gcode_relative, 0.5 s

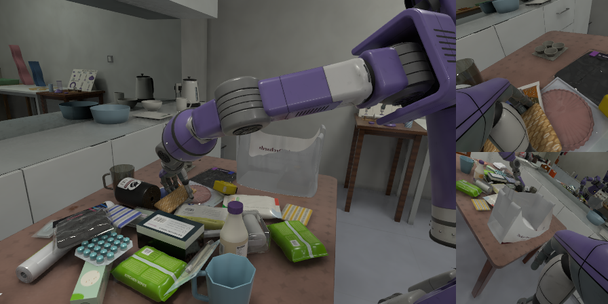R 481 -364 303, -5 2 -100, 36 93 0, 31, tips 15 15 124, 15 79 125, 6 43 74, -10 40 66. L 513 486 52, 0 -36 -93, -97 -22 8, 81, tips 15 -2 124, 21 -102 125, 4 -93 125, -12 -92 121. Base. Camera -292 747 465, 84 -44 -31, -45 -89 4

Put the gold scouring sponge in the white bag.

T1 G91 G1 X0.0 Y0.0 Z0.0 A0.0 B0.0 C0.0 S31.6
T2 G91 G1 X3.3 Y1.2 Z-0.4 A0.0 B0.0 C0.0 S72.9
T2 M100 (thumb) 0.8 -3.1 -0.1
T2 M100 (middle) -0.4 2.2 0.4
T2 M100 (ring) 0.0 -0.4 -0.1
